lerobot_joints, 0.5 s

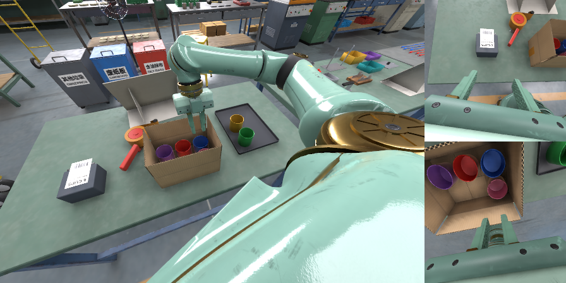R joints 83 54 -72 111 145 -127 126, 403 -237 1008, -24 10 -97, -38 -92 0, 24. L joints 55 75 -32 134 109 -90 46, 433 267 1084, 47 -33 -82, -57 -82 0, 70. Torso joints 330. Base. Head -42 52. Camera 126 -49 1359, 46 -42 -79, -67 -74 0
{"right_j1.pos": 83.0, "right_j2.pos": 53.9, "right_j3.pos": -71.9, "right_j4.pos": 111.5, "right_j5.pos": 144.7, "right_j6.pos": -127.2, "right_j7.pos": 126.2, "right_grip.pos": 22, "left_j1.pos": 54.6, "left_j2.pos": 75.0, "left_j3.pos": -32.2, "left_j4.pos": 134.1, "left_j5.pos": 109.0, "left_j6.pos": -90.0, "left_j7.pos": 45.8, "left_grip.pos": 64, "t1.pos": 329.5, "forward.pos": 0.0, "left.pos": 0.0, "turn_left.pos": 0.0, "pan.pos": -42.2, "tilt.pos": 51.9}

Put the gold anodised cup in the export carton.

{"right_j1.pos": 79.6, "right_j2.pos": 66.2, "right_j3.pos": -67.5, "right_j4.pos": 102.0, "right_j5.pos": 147.7, "right_j6.pos": -135.5, "right_j7.pos": 106.5, "right_grip.pos": 21, "left_j1.pos": 54.8, "left_j2.pos": 74.9, "left_j3.pos": -32.2, "left_j4.pos": 134.1, "left_j5.pos": 109.1, "left_j6.pos": -90.2, "left_j7.pos": 46.0, "left_grip.pos": 64, "t1.pos": 329.1, "forward.pos": 0.0, "left.pos": 0.0, "turn_left.pos": 0.0, "pan.pos": -42.0, "tilt.pos": 51.9}
